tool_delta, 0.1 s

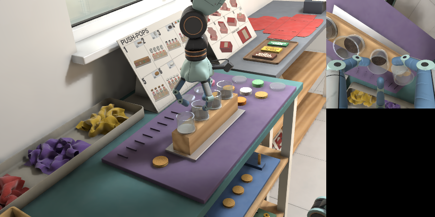R 55 516 941, 0 100 1, -58 0 -81, 55, tips 0 -34 136, 31 18 137, -32 18 137. Base. Camera 651, -5 48 87, 99 10 0

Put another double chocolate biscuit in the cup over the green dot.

R500498499500500504505t500492500i501500500m501500500 B500500500
